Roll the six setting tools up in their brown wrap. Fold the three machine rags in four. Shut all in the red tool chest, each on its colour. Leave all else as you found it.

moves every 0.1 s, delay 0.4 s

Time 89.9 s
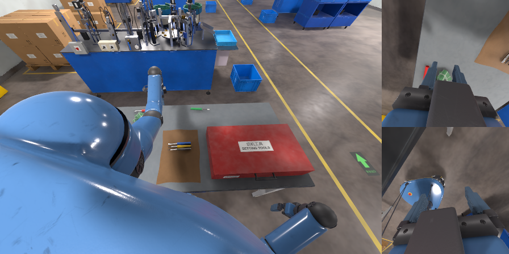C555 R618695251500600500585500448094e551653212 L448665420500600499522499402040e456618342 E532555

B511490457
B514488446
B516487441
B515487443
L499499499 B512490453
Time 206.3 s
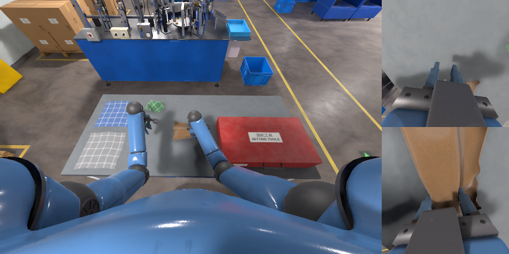C558 R506698361500599514500486599060e540644280 L430681355500600504533497594030e443646277 E500558

R501488491505500500504
R500488491505500500504
R500489491505500500504
R500489491505500500504
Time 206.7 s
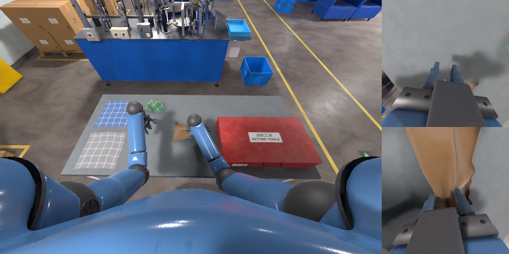C558 R506693358500597524500476597049e542647273 L430681355500600504533497594030e443646277 E500558

R500504503498500500504
R500509507496500500504
R500503504498500500504
R500500500500500500504
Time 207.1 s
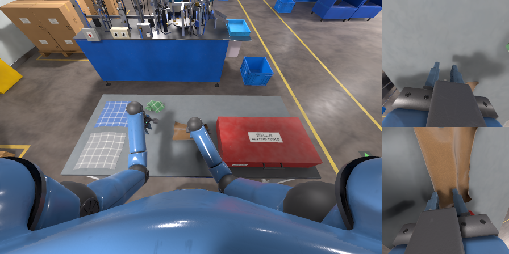C558 R507687354500595531500469595037e544649267 L430681355500600504533497594030e443646277 E500558

R500499499500500500504
R500499499500500500504
R500500500500500500504
R500500500500500500504
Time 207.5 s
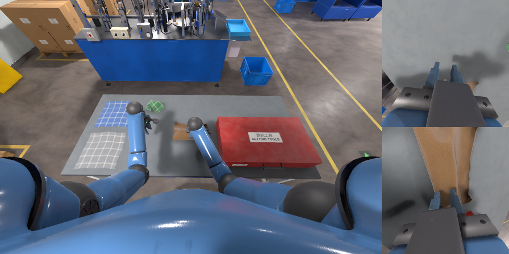C558 R507689354500596530500470596025e544648268 L430681355500600504533497594030e443646277 E500558

R500500500500500500504
R500500500500500500504
R500500500500500500504
R500499500500500500537
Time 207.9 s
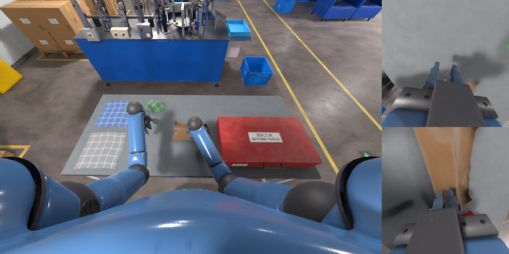C558 R506688355500596530500470596013e543648269 L430681355500600504533497594030e443646277 E500558

R500499501499500500500
R500498502497500500540
R500497504495500500540
R500498506493500500540
